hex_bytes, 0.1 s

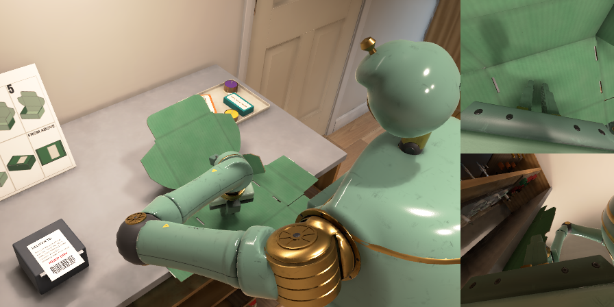R 255 984 761, -95 -11 -29, 31 -34 -89, 0. L 71 937 814, 2 96 28, 96 -9 25, 16. Base. Camera 954, 6 67 74, 100 -8 0

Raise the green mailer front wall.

8037E88A1800800800FFF800800800800800800DA0800800800
